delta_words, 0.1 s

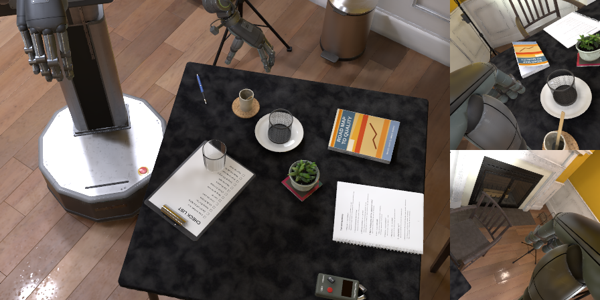R -336 982 880, 0 100 0, 17 0 -99, 114, tips 18 -13 147, 25 124 148, 5 125 149, -15 125 145, -33 123 122. L 65 1636 1391, -4 98 -17, -98 0 21, 114, tips 18 13 147, 25 -124 148, 5 -125 149, -15 -125 144, -33 -123 123. Camera 2614, -1 84 54, 100 1 0

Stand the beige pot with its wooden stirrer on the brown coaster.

R up 23 tipaway 0 L right 1 up 22 away 1 tipaway 0t500500501i500500500m500500500r500501500l500499499
